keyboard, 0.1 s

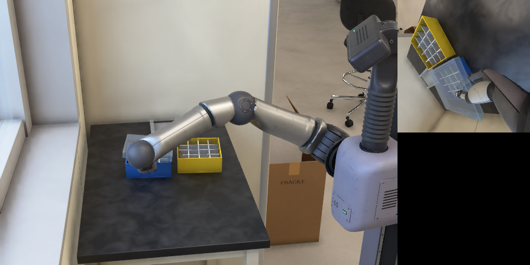R -148 743 1391, -16 -4 99, 15 99 7, 0, tips 13 36 104, 19 49 105, 5 45 105, -8 36 47. Base. Camera 845, 0 44 90, 100 0 0

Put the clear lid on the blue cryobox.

> f4 i1 q1 l1
